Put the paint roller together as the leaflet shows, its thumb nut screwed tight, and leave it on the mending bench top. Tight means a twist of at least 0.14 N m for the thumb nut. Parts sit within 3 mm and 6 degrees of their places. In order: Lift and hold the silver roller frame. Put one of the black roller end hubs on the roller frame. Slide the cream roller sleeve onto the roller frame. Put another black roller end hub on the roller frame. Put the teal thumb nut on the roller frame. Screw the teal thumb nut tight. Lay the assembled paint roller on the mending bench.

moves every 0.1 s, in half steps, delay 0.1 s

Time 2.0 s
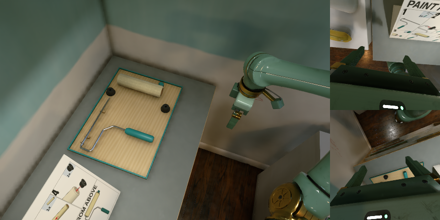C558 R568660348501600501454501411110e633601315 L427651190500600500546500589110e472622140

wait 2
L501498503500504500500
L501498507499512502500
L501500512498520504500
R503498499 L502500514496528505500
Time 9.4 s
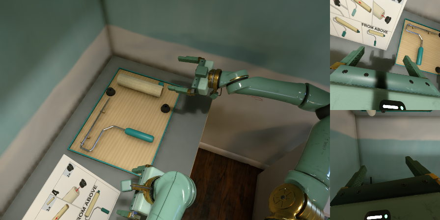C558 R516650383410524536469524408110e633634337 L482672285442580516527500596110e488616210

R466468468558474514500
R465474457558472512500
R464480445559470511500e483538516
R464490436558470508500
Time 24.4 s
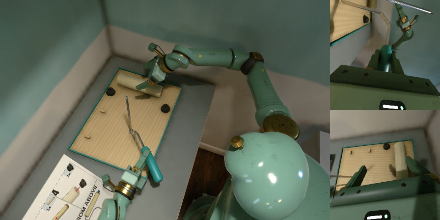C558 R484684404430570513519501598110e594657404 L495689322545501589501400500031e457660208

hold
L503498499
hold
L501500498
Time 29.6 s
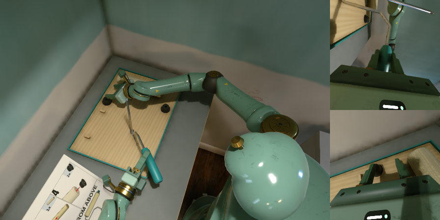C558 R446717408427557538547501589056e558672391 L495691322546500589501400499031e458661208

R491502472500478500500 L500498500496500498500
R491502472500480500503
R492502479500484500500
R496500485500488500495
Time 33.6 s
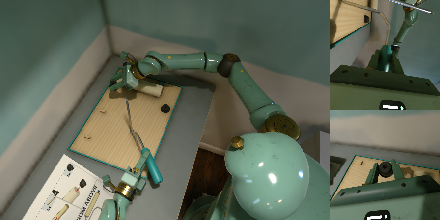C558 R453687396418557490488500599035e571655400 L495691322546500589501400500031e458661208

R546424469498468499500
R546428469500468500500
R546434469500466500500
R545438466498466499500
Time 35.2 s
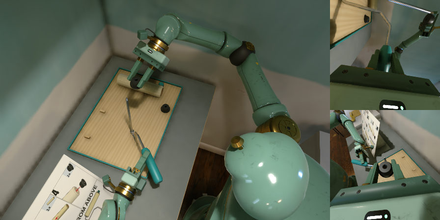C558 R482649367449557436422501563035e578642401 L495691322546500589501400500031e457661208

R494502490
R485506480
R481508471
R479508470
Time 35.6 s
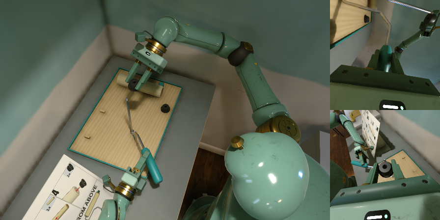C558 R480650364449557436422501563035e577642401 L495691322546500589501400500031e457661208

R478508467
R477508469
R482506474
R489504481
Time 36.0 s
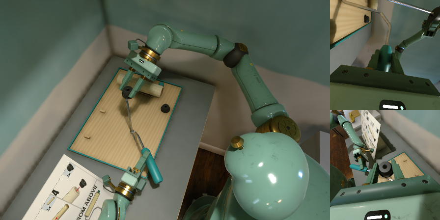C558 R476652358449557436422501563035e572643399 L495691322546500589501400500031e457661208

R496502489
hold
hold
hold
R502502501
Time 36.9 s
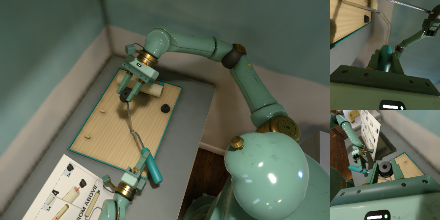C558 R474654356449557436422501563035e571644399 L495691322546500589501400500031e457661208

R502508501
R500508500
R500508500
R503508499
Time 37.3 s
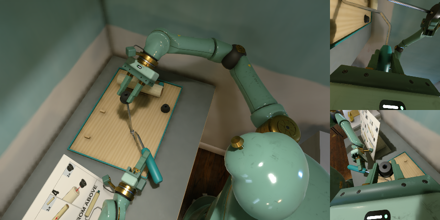C558 R474656356449557436422501563035e571645399 L495691322546500589501400500031e457661208

R503508499
R503508499
R500508500
R500508500
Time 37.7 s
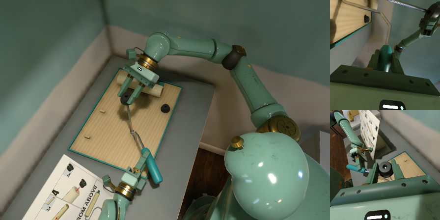C558 R474658356449557436422501563035e571646399 L495691322546500589501400500031e457661208

R500510500
R500508500
R500508500
R502508501
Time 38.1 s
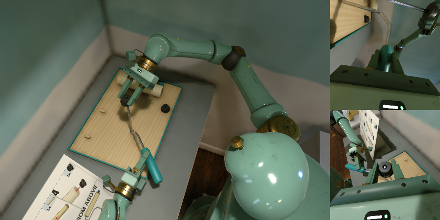C558 R474660356449557436422501563035e571647400 L495691322546500589501400500031e457661208

R502508501
R502508501
R500508500
R500508500
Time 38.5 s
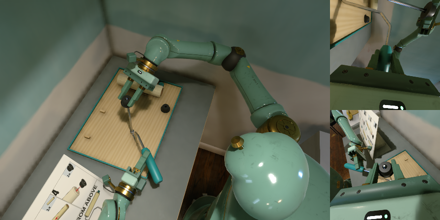C558 R474662356449557436422501563035e572648400 L495691322546500589501400500031e457661208

R500508500
R502508501
R502508501
R500506500
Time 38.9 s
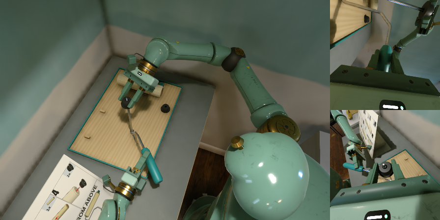C558 R474664356449557436422501563035e572649400 L495691322546500589501400500031e457661208

R500504500
hold
hold
hold
R500510500
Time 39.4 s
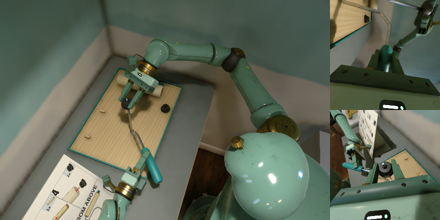C558 R474665356449557436422501563035e572649400 L495691322546500589501400500031e457661208

R500522500
R502534501
R502542501e507514503
R502550501
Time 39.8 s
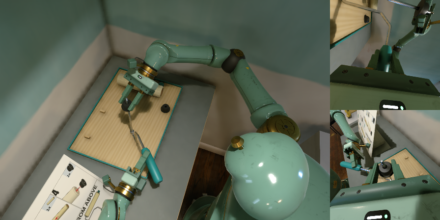C558 R474668356449557436422501563035e572651400 L495691322546500589500400500031e457661208

R500554500
R502554501
R502556501
R502556501
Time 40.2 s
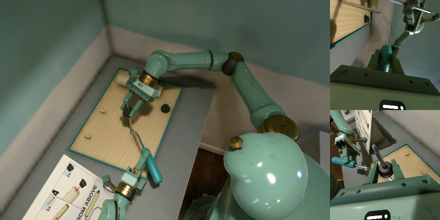C558 R474680356449557436422501563035e573656401 L495691322546500589501400500031e457662208

R500556500
R500554500
R500556500
R502554501
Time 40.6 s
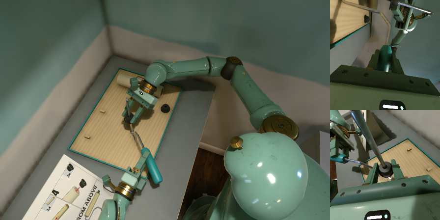C558 R474692356449557436422501563035e574662400 L495691322546500589501400500031e457662208

R502554501
R500552500
R500550500
R500542500
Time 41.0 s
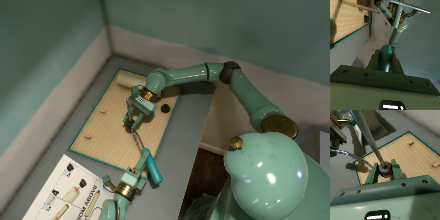C558 R474704356449557436422501563035e574668400 L495691322546500589501400500031e457662208

R503534499
R501522498
R500516500
hold
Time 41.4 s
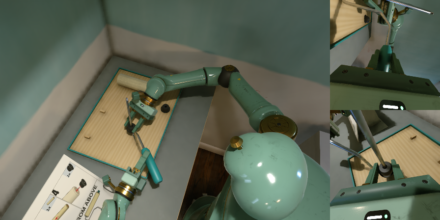C558 R474712356449557436422501563035e574671399 L495691322546500589501400500031e457662208

hold
hold
R501500498
R501504498
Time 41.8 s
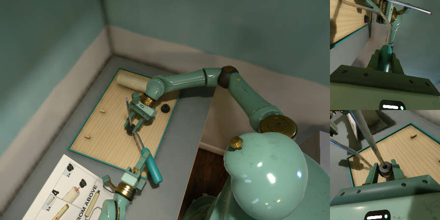C558 R474713356449557436422501563035e574672399 L495691322546500589501400500031e457662208

R501506498
R501506498
R501506498
R500506500
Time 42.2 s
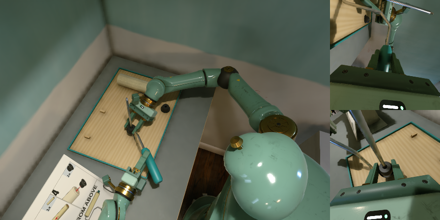C558 R474715356449557436422501563035e573673398 L495691322545500589501400500031e457662208

R500506500
R501504498
R501506498
R501506498
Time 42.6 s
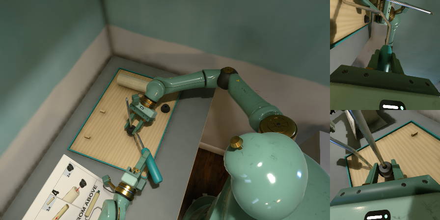C558 R474716356449557436422501563035e573673398 L495691322545500589501400500031e457662208

R500506500
R502506501
R502506501
R503506499
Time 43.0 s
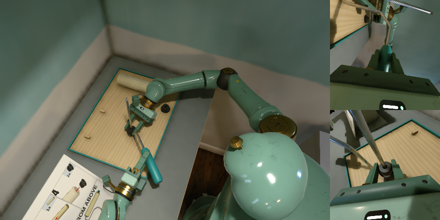C558 R474717356449557436422501563035e573674398 L495691322545500589501400500031e457662208

R501510498
R501512498
R500500500500500500500
hold
L500498500
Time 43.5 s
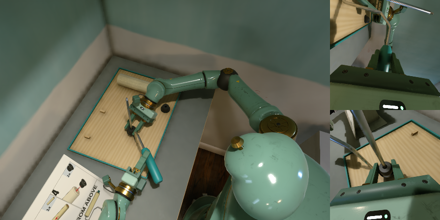C558 R474717356448557436422500563035e573675398 L495691322545500589501400500031e457662208

hold
hold
hold
R503500499501500498515
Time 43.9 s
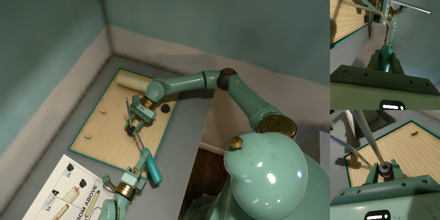C558 R474717356448557436422500563035e573674398 L495691322546500589501400500031e457661208

hold
hold
hold
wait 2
R511484510
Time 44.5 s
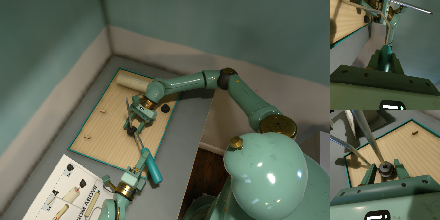C558 R474717356449557436422501563050e573674398 L495691322546500589501400500031e457661208

R520470523499500502500
R527460537500502500500
R529460545501506498500
R525464550505516494500
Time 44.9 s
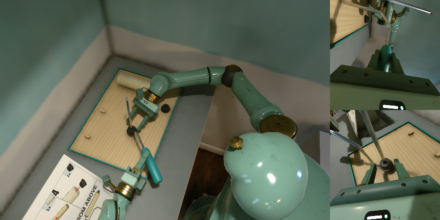C558 R478711362448557437423501564050e578672400 L495691322546500589501400500031e457661208

R522470552507524490500
R516472554508528488500
R514476555506530487506
R509478555509530486500
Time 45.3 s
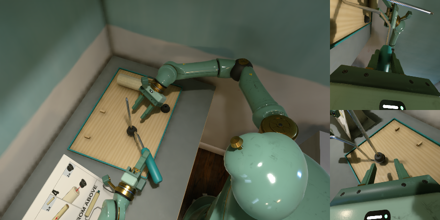C558 R482706372443563448434502575050e585665403 L495691322546500589501400500031e457661208

R509480555509530486500
R508482553508528488500
R505486554508528488503
R504490553509530486500
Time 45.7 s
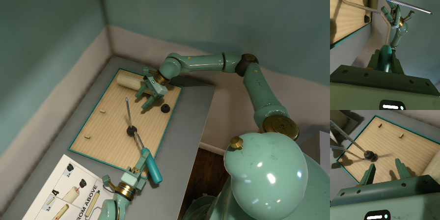C558 R483701385439572467454503589059e589659404 L495691322546500589501400500031e457661208

R505494551509530486504
R504498548507528486500
R503502546503528484503
R503506546501528480500
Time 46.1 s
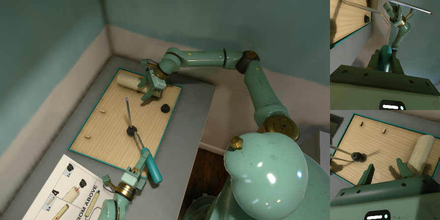C558 R484701396442580483475502597066e589656404 L495691322546500589501400500031e457661208

R501506545501528480503e473478496
R499508544500526482500
R498510546500526482504
R496514545501528480500
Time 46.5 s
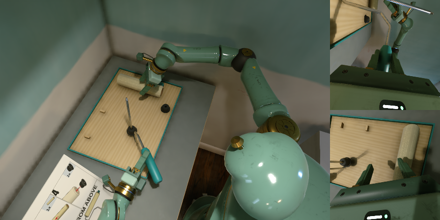C558 R484702406451587493495505600073e583652403 L495691322546500589501400500031e457661208

R495516542501528480503
R494520541501528483500
R492522540501526483500
R492522536501524483500
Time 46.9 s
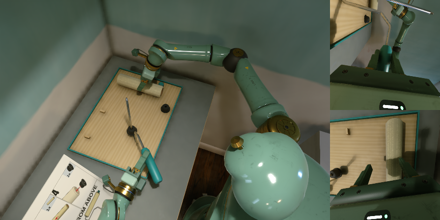C558 R482706415463593502516504599076e575651401 L495691322546500589501400500031e457661208

R493518530501522485500
R493516523501516489500
R494512517500512491505
R498506510
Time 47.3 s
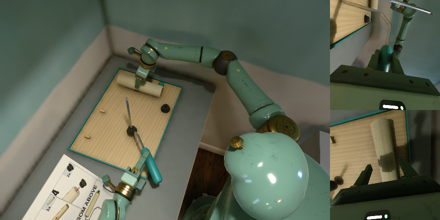C558 R480711421473596507530502595076e565651397 L495691322546500589501400500031e457661208

R499500502
R501498498502500501497
hold
hold
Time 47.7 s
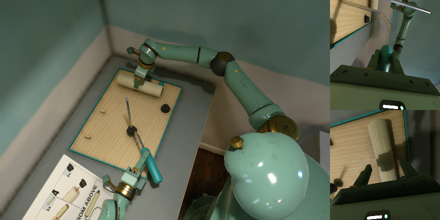C558 R480711422475596507532501595078e562651396 L495691322546500589501400500031e457661208

hold
R499508502500500500497
R496520503500500500494
R493532501
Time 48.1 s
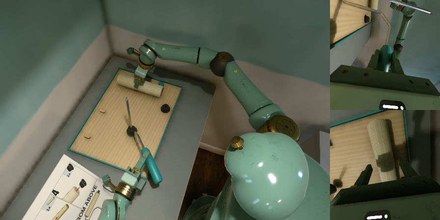C558 R480712422475596508532501595072e562651396 L495691322546500589501400500031e457661208

R493538501
R492540503
R491540505
R492530503
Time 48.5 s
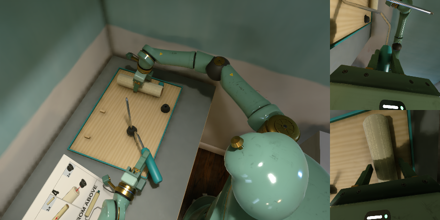C558 R478721423475596507532501595072e559656395 L495691322546500589501400500031e457661208

R496518500500502500503
R500508500
R500502500502500501495
hold
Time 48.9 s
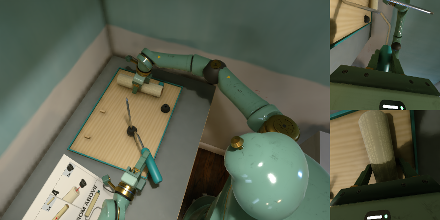C558 R477725423475597507533501594075e557659393 L495691322546500589501400500031e457661208

hold
hold
hold
R501498498500500500460
R501498498500500500460
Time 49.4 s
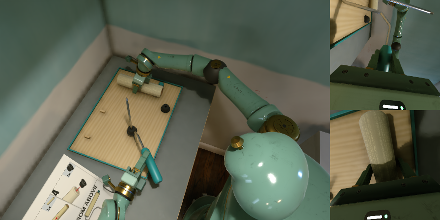C558 R477725423475596508533501595070e557659393 L495691322546500589501400500031e457661208

R502498501500500500490
R502498501500500500490
R502498501500500500490
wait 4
R501478498501498503500
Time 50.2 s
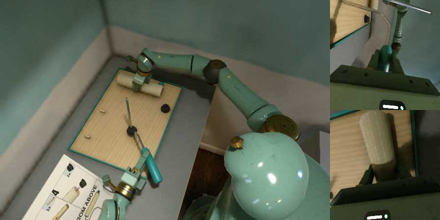C558 R477725423475596508532501595057e557659393 L495691322546500589500400500031e457661208

R502454496503496508500
R503430495503496512500
R503418493504494515500
R502416490502490519500
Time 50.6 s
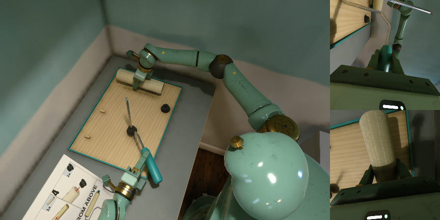C558 R477714423468594509530501595057e562655396 L495691322546500589501400500031e457661208

R500420487500484522500
R499424484500482524500
R498424481501480527500
R500428478498480528500
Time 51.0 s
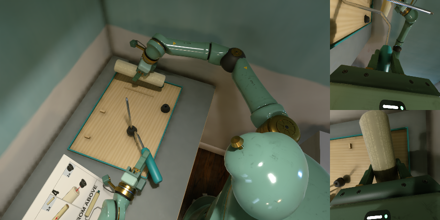C558 R477697420452588506519504598057e572650400 L495691322546500589501400500031e457661208

R500430476498478528500
R500432476501478527500
R499434473501480527500
R501434470498480528500
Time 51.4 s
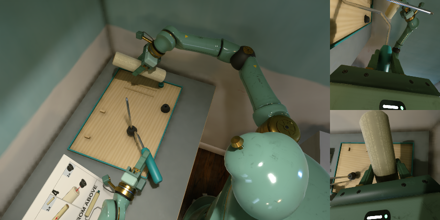C558 R477684416437578498504506600057e582649402 L495691322546500589501400500031e457661208

R501434470498478528500
R500436467500478529500
R499438464500478529500
R500438462499478526500
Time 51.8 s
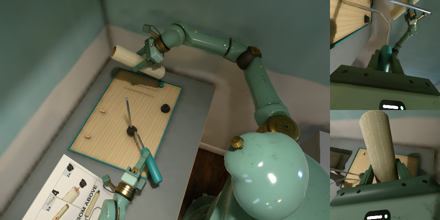C558 R477669408422561485485505599057e588650403 L495691322546500589501400500031e457661208

R500436462499478526500
R500438462498480528500
R503438461496480527500e513504502
R506434461492480527500
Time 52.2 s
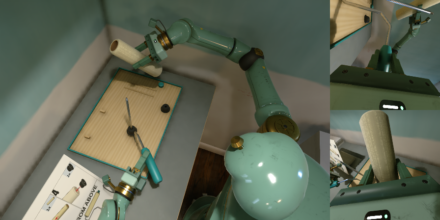C558 R477656400415545472470502595057e591652404 L495691322546500589501400500031e457661208

R506432454488478525500
R506430450484478524500
R508428446484478524500
R508430442484480524500
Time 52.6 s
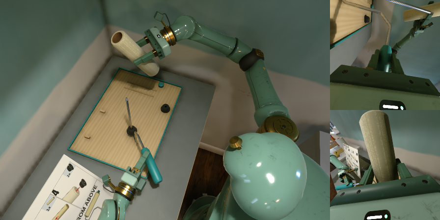C558 R478641391414526455455504589057e592653404 L495691322546500589501400500031e457662208

R509432440484480524500
R507434439484480524500
R505438438486478524500
R502444439486478524500
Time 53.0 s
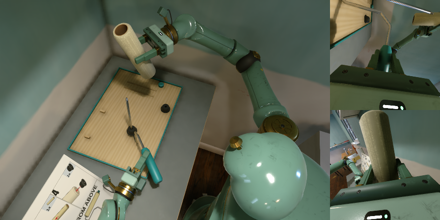C558 R479627378419506441441505581057e589655404 L495691322546500589501400500031e457662208

R498452439484480524500
R492464438484480524500
R486476440484480524500
R479494446487482518500
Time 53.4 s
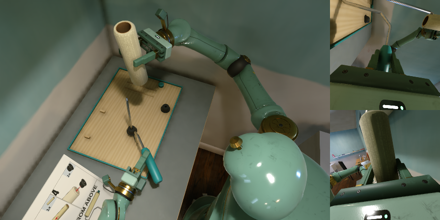C558 R478618365430486430429502571057e581660403 L495691322546500589501400500031e457662208

R476508453490486513500
R476516462492490507500e464526483
R480518473493492506500
R489512486
